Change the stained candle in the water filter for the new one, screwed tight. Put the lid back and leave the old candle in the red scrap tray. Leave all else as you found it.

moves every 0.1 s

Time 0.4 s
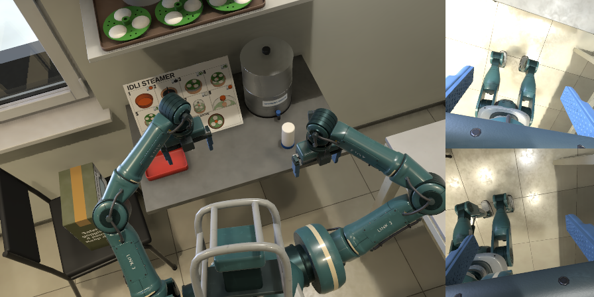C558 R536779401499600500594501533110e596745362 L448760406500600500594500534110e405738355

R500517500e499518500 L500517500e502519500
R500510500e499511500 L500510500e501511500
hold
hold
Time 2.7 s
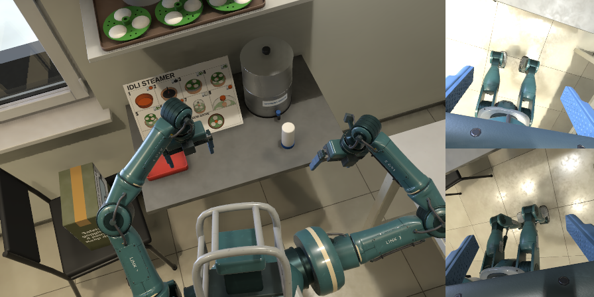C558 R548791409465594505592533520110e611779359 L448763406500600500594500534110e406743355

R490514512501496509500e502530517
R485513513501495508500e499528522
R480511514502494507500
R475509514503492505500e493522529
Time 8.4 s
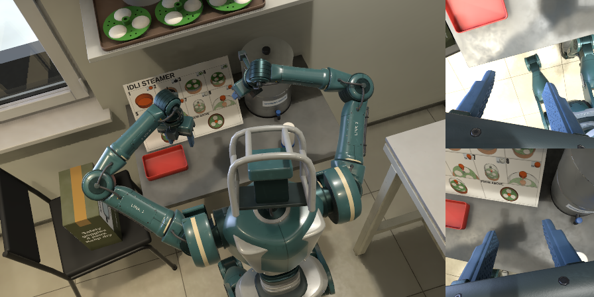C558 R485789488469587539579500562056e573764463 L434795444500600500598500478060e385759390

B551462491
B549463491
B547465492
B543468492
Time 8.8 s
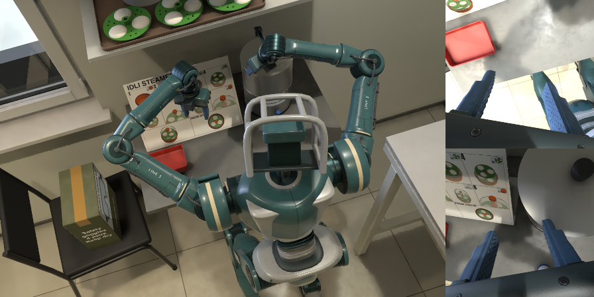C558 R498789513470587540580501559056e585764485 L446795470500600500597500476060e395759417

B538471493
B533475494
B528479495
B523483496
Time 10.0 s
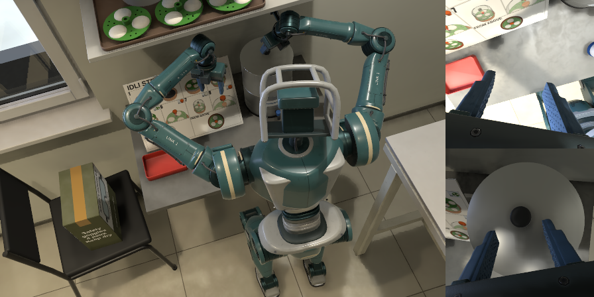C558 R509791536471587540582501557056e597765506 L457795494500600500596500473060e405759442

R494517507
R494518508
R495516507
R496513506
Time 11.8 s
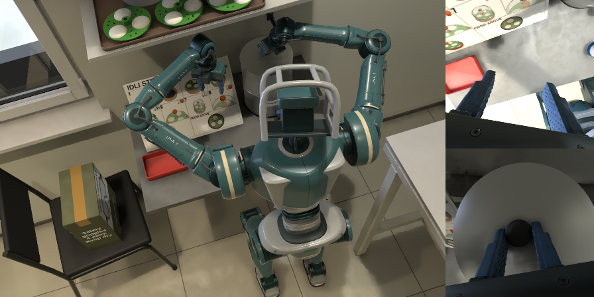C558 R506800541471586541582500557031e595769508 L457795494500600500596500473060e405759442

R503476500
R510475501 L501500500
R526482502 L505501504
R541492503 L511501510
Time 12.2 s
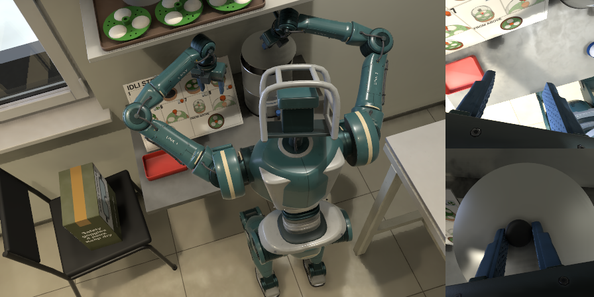C558 R511791541471586541582501557031e598766507 L458796494500600500596500473060e406759443

R551499503 L520502520500501500500
R554501503 L528502528
R554501504e544510482 L534503533500501500500e530491533
R553499505 L537503535e534491534
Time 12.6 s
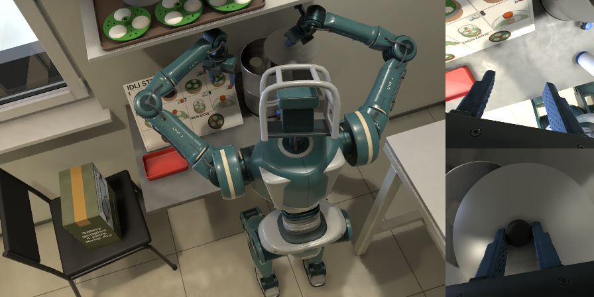C558 R530791542470586541582501557031e616771500 L467796503500600499596500472060e415756454

R554499505 L537503536501501500500e537494534
R554500505 L537503536501501500500e538498533
R553500504 L536504536501502500500e540501531
R552499503 L537503536e543502529
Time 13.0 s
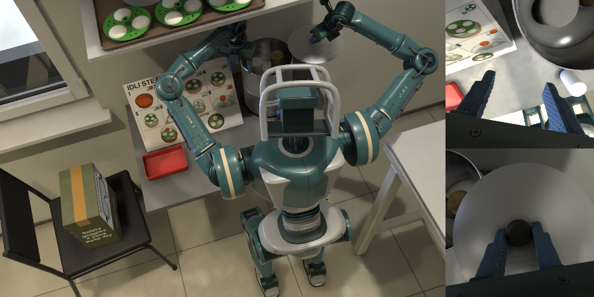C558 R555791543470586541582501558031e631777491 L484798519500600499595500470060e431755467

R550499503 L536503536e545504527
R547499504 L536503535500501500500e548506525
R536500504 L533503533
R524500502 L530503529501501500500
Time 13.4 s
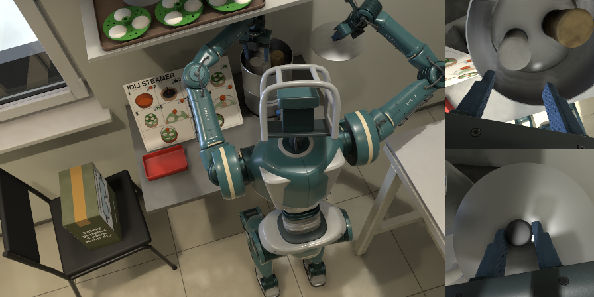C558 R574791544470586541582501557031e641782481 L500799533500600499595500469060e451757477

R512500501 L522502522
L514501515
L507500508
hold
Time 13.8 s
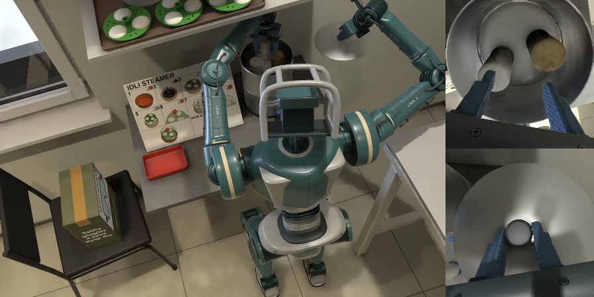C558 R577791545471586541582501557031e642782480 L507799540500600500595500468060e463760480

hold
hold
hold
hold
R500499500 L500500501
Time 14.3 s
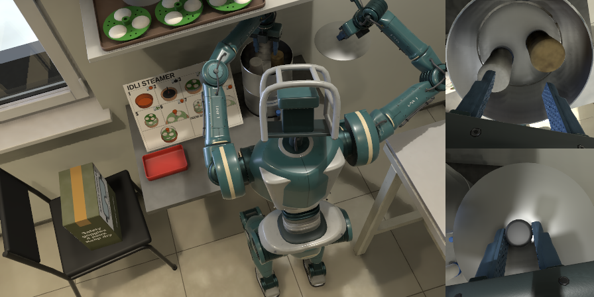C558 R577791545471586541582501557031e642782480 L507799540500600500595500468060e463760480

hold
hold
R500499500
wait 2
L506503502500502500500
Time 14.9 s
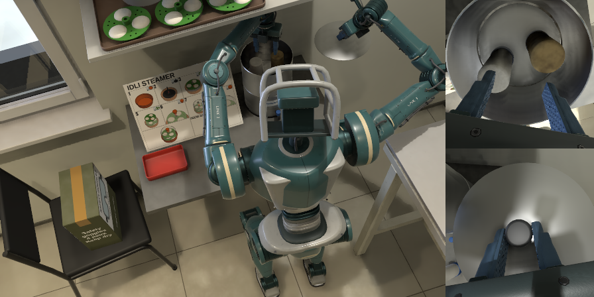C558 R577791545471586541582501557031e642782480 L507800540500600500595500468060e463760481

L513507505500503500500
L521513509500504500500
L525518511500504500500
L520523509500504500500
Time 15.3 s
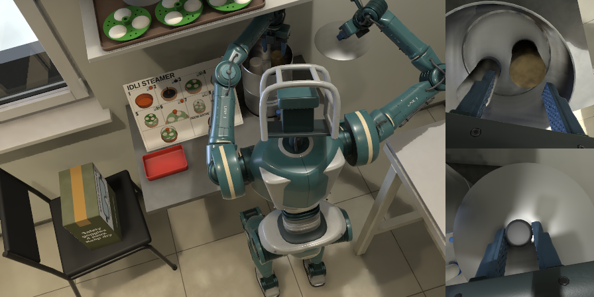C558 R577791545471586541582501557031e642782480 L516806544500600499593500463060e473765482

L512527506
L503528503
L500528500
L499524500
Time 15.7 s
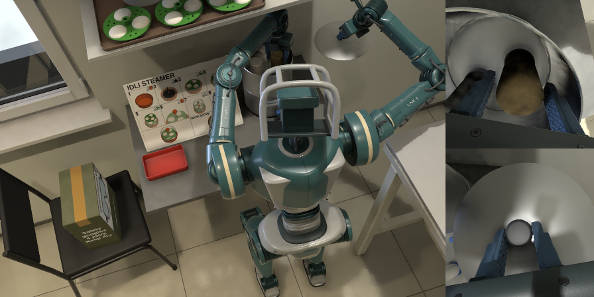C558 R577791545471586541582501557031e642782480 L518817545500600500592500462060e473770484

L500519501
L500511501
hold
hold
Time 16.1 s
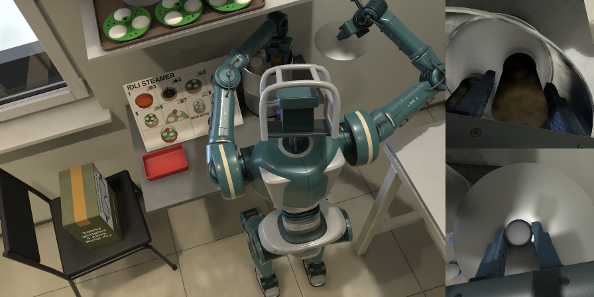C558 R577791545471586541582501557031e642782480 L518821545500600500592500462060e472772485

L500499500500500500460
L500499500500500500460
L500500500500500500460
L500500500500500500490
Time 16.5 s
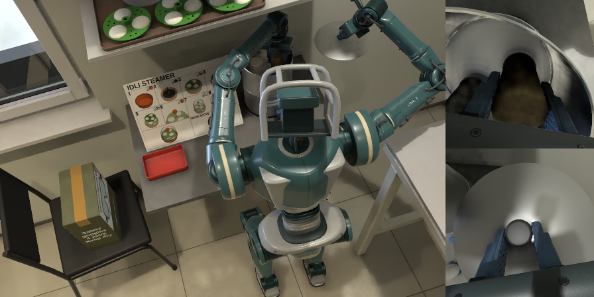C558 R577791545471586541582501557031e642782480 L518821545500600500592500462049e472772485

L500500500500500500490
L500500500500500500490
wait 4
L500501500500496500500
L500501500500491500500
L500501500500482500500
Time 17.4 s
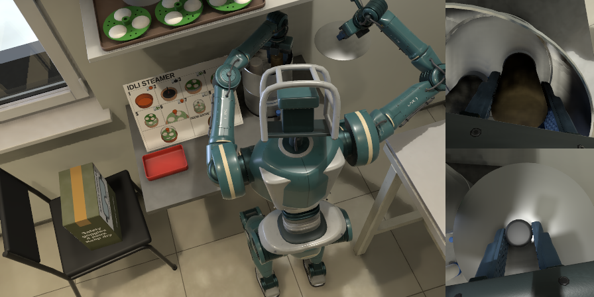C558 R577791545471586541582501557031e642782480 L518821545500600500595500469049e472772485

L500501500500473500500
L500501500500461500500
L500501500500451500500e501494498
L500501500500445500500
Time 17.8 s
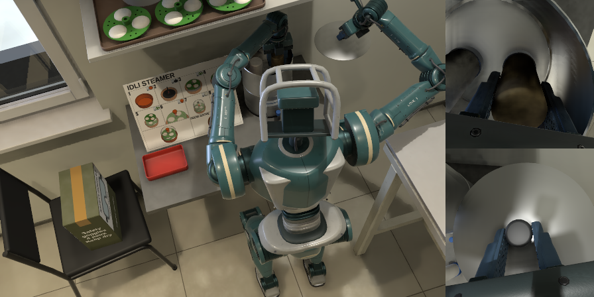C558 R577791545471586541582501557031e642782480 L517821545500600500596500527049e472771485

L501501500500442500500
L501501500500442500500
L501501500500443500500
L501500500500442500500
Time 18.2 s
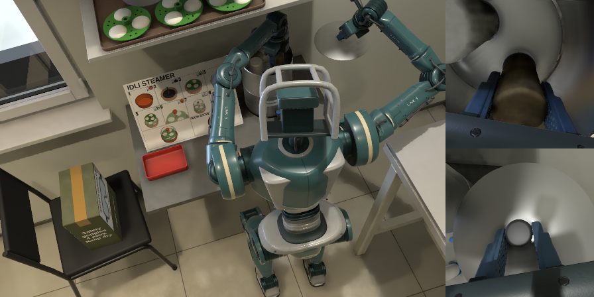C558 R577791545471586541582501557031e642782480 L517821545500600500545500589049e473769484

L502500500500443500500
L502500500500443500500e505494497
L501500500500442500500
L501500500500442500500
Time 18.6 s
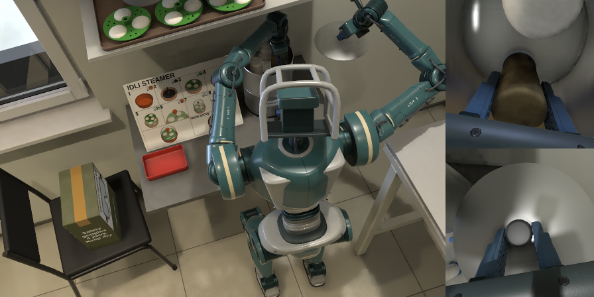C558 R577791545471586541582501557031e642782480 L517821544500600500474500597049e474767483

L501500501500442500500
L501500501500442500500
L501500501500443500500
L501500501500443500500
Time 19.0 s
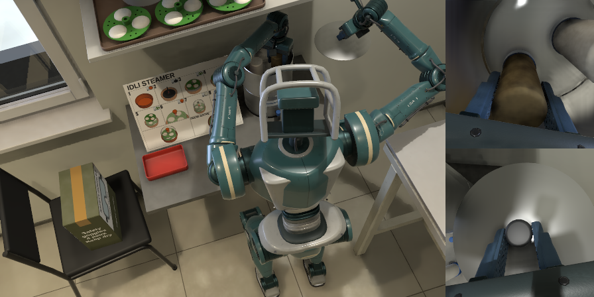C558 R577791545471586541582501557031e642782480 L518821544500600500411500546049e475766483

L501500502500442500500
L500499502500442500500
L500499502500442500500e500503501
L499499502500442500500
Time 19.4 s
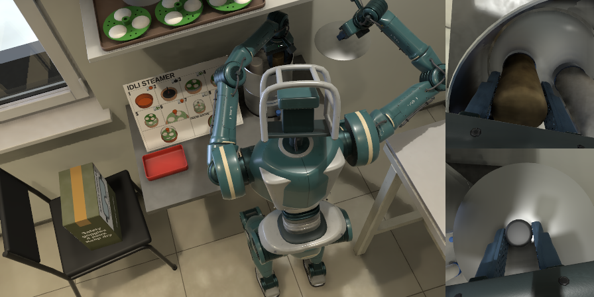C558 R577791545471586541582501557031e642782480 L518821544500600500410500456049e476765482

L499499502500442500500
L499499501500442500500e500501500
L498499501500441500500
L498499501500442500500e498502501
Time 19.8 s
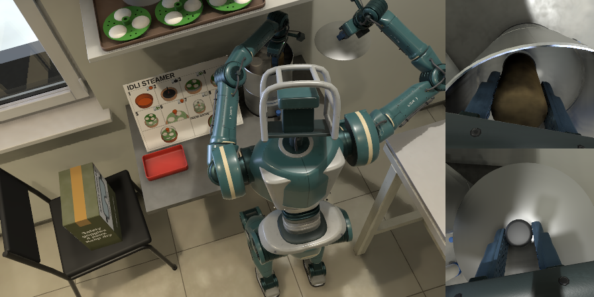C558 R577791545471586541582501557031e642782480 L518821544500600500472500404049e476765482

L498499501500442500500
L498499501500442500500
L498499500500446500500
L498499500500465500500
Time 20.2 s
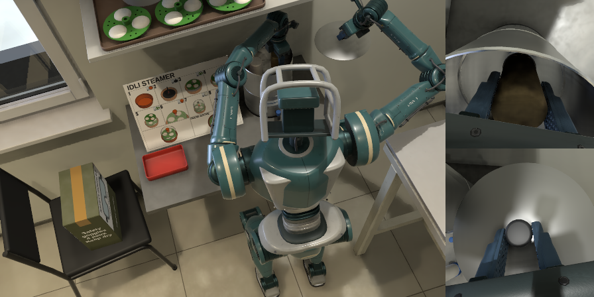C558 R577791545471586541582501557031e642782480 L518821545500600500548500412049e476765482

hold
L499499499
hold
L499499499500500500514
L499499499500500500510
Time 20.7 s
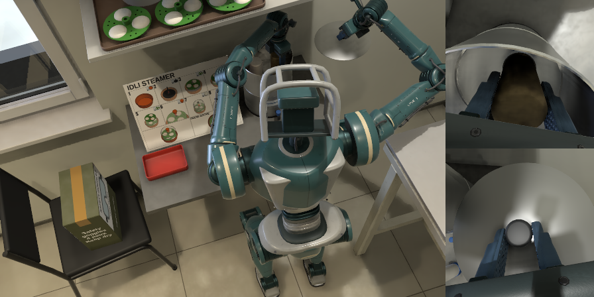C558 R577791545471586541582501557031e642782480 L518821545500600500552500415052e476765482

hold
hold
L500500500500504500500
L500500500500523500500
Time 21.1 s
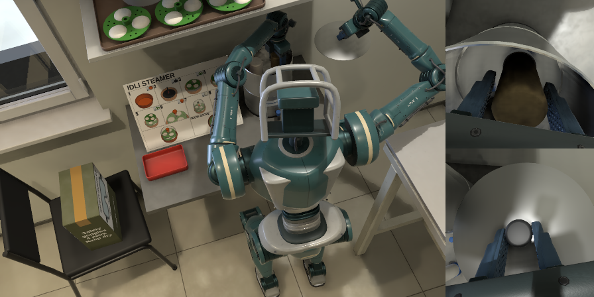C558 R577791545471586541582501557031e642782480 L518820545500600500551500414059e476764482

L500500500500544500500
L500500500500555500500
L500500500500557500500
L500500500500557500500
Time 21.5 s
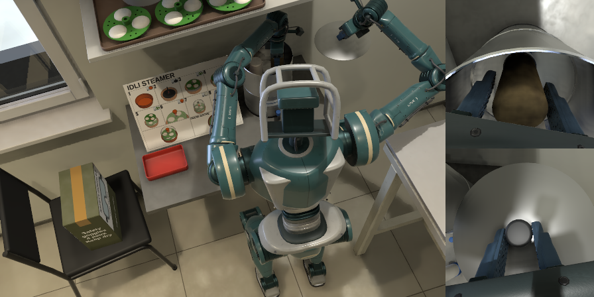C558 R577791545471586541582501557031e642782480 L518820545500600500492500400059e475766483

L500500500500557500500
L500500500500557500500
L500500500500556500500
L500500500500557500500
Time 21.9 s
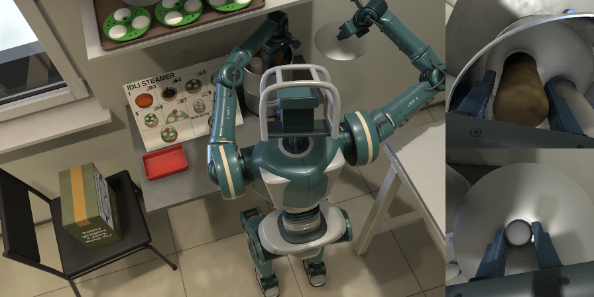C558 R577791545471586541582501557031e642782480 L518820545500600500416500446059e474769484

L500500500500557500500
L500500500500557500500
L500500500500558500500
L500500500500557500500
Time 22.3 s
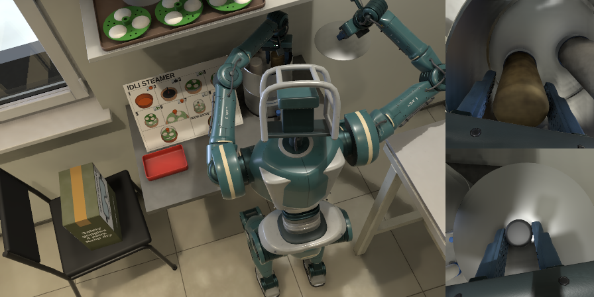C558 R577791545471586541582501557031e642782480 L518820545500600500403500525059e473770484

L501500500500557500500e498501499
L501500500500557500500
L500500500500557500500
L500501500500557500500
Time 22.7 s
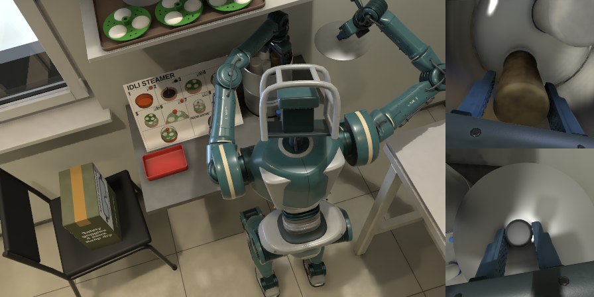C558 R577791545471586541582501557031e642782480 L518820545500600500444500583059e473771485

L499500500500557500500
L499500500500557500500
L500499500500557500500
L500500500500557500500
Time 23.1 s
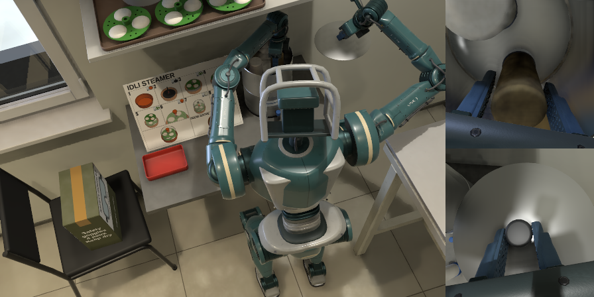C558 R577791545471586541582501557031e642782480 L517821545500600501533500595059e472773485

L501500500499553500500
L500500500499534500500
L501499499500513500500
hold
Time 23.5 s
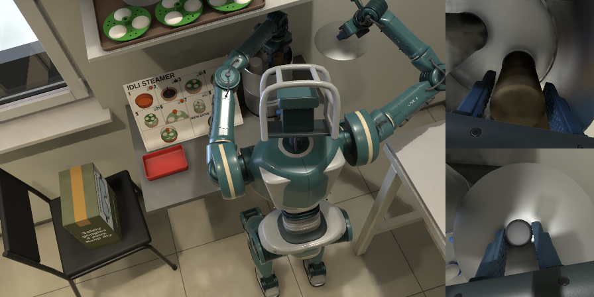C558 R577791545471586541582501557031e642782480 L518820545500600500575500567059e472774486

L500500500500500500460
L500500500500500500460
L500500500500500500460
L501500500500500500490
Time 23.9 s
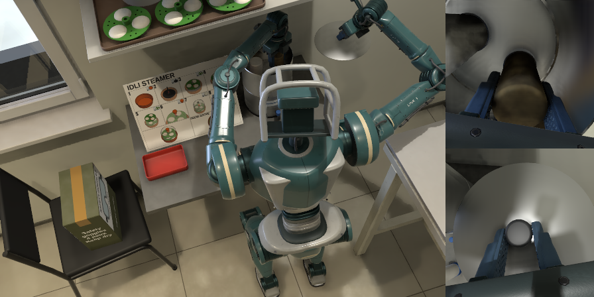C558 R577791545471586541582501557031e642782480 L517820545500600500575500567049e472774486

L501500500500496500490
L501500500500477500490
L501500500500456500500
L500500500500445500500e501494498
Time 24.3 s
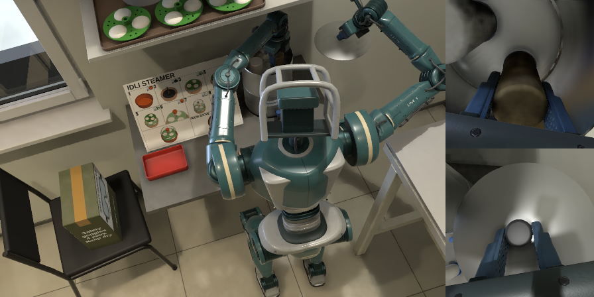C558 R577791545471586541582501557031e642782480 L517820545500600500550500587049e472774486

L500501500500443500500
L500501500500443500500
L500501500500443500500
L500501500500443500500
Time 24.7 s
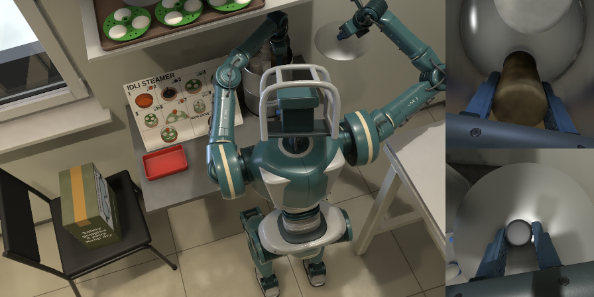C558 R577791545471586541582501557031e642782480 L517820545500600500470500596049e472772485

L500501500500443500500
L500501499500442500500
L500501499500443500500
L500501499500443500500
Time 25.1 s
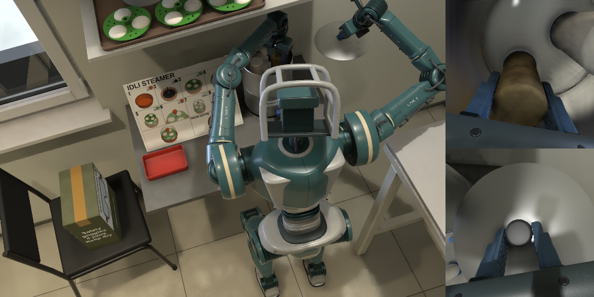C558 R577791545471586541582501557031e642782480 L518820545500600500410500543049e473770485

L500501499500442500500
L500501499500443500500
L500501499500443500500e504493498
L500501499500443500500
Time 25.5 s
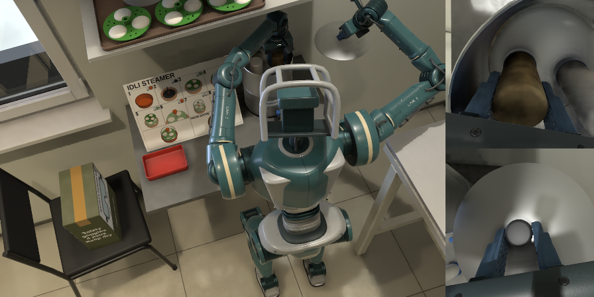C558 R577791545471586541582501557031e642782480 L518820545500600500407500463049e474768484

L501501499500443500500
L501501499500443500500
L501501500500443500500
L501501500500443500500
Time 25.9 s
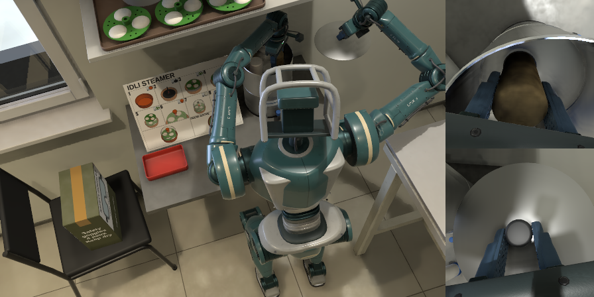C558 R577791545471586541582501557031e642782480 L518820545500600500464500407049e475767483

L501501500500442500500
L501501500500442500500
L501501500500446500500
L501501500500466500500
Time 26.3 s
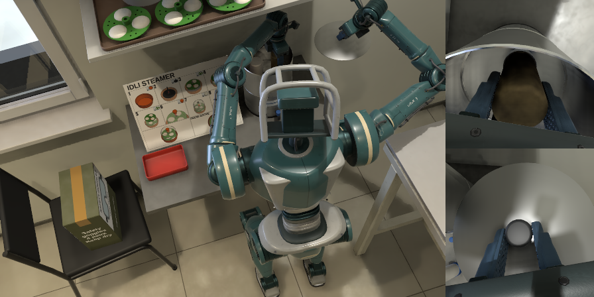C558 R577791545471586541582501557031e642782480 L517820545500600500543500410049e476765482

L501501500500487500500
hold
hold
L501501500500500500514
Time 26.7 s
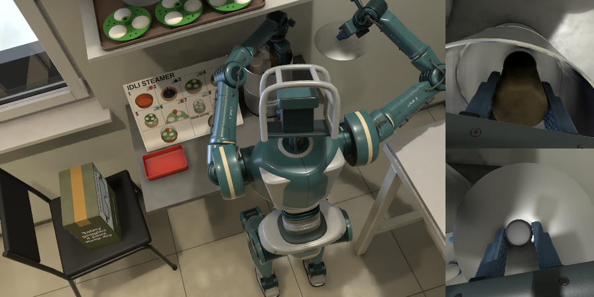C558 R577791545471586541582501557031e642782480 L517820545500600500554500416049e476765482

L501501500500500500510
hold
hold
L500499500500504500500
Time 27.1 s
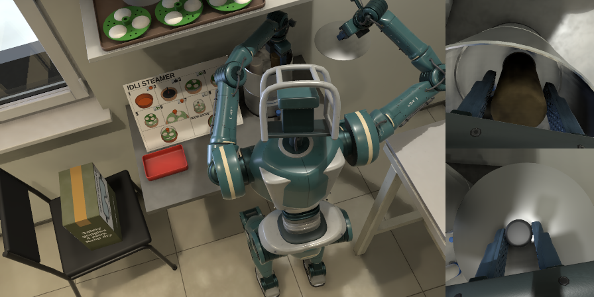C558 R577791545471586541582501557031e642782480 L518820545500600500554500416059e476765482

L500499500500523500500
L500500500500544500500
L499500500500555500500
L499500500500557500500
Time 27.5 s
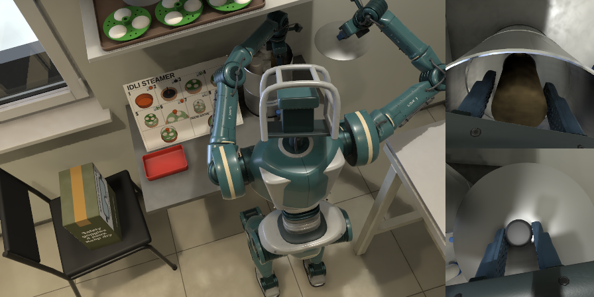C558 R577791545471586541582501557031e642782480 L518820545500600500505500400059e475766483

L500500500500558500500
L500500500500558500500
L500500500500557500500
L500500500500557500500e499501501
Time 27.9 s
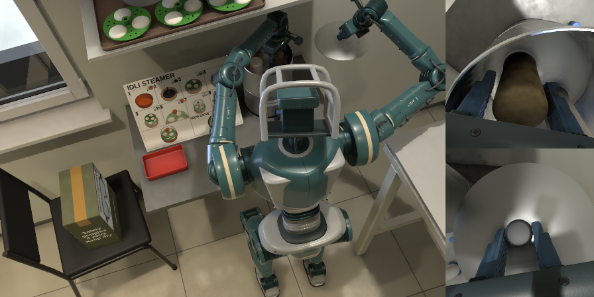C558 R577791545471586541582501557031e642782480 L518820545500600500430500429059e474768484

L500500500500558500500
L500499500500557500500
L500500499500558500500
L500500500500557500500
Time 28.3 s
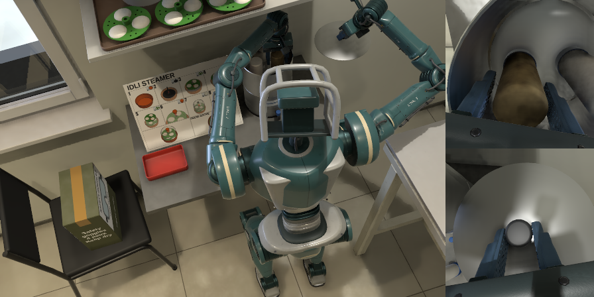C558 R577791545471586541582501557031e642782480 L518820545500600500400500504059e473769484

L500500500500557500500
L500500500500557500500
L500500500500558500500
L500500500500557500500
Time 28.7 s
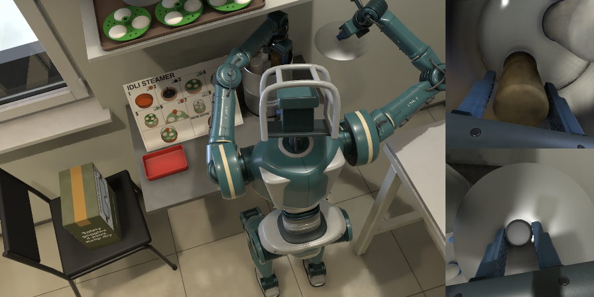C558 R577791545471586541582501557031e642782480 L518820544500600500435500576059e473771485

L500500500500557500500
L500500500500557500500
L500500500500557500500
L500500500500558500500
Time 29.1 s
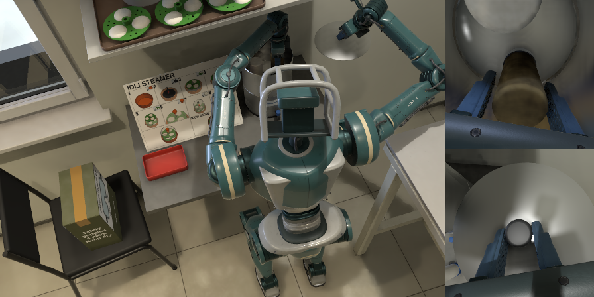C558 R577791545471586541582501557031e642782480 L518820545500600500512500599059e472773485

L500500500500558500500
L500500500500553500500
L500500500500534500500
L500500500500514500500
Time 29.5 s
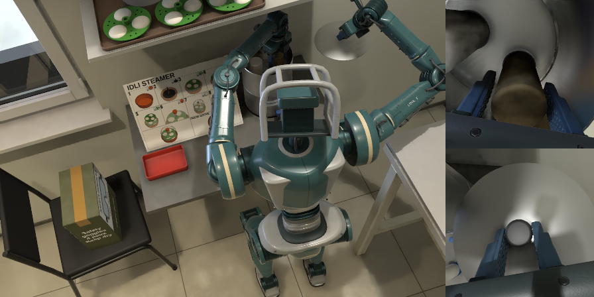C558 R577791545471586541582501557031e642782480 L518820545500600500573500568059e471774486

hold
L500500499500500500460
L500500499500499500460
L500500500500499500460
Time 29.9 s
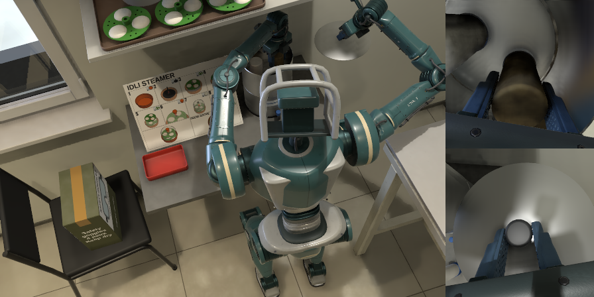C558 R577791545471586541582501557031e642782480 L518820545500600500575500566049e471774486

L500500500500500500460
L500500500500496500490
L500500501500477500490e502496498
L500499501500456500490
